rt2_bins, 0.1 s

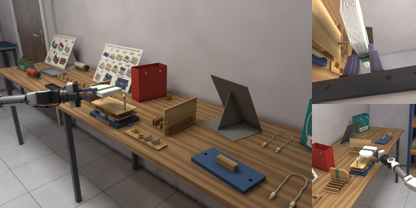R 717 -145 163, 66 -75 4, 2 6 100, 20. Base. Camera -130 -950 550, 81 46 -37, 49 -87 -1

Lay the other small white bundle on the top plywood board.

0 127 128 123 131 126 129 255 128 128 128
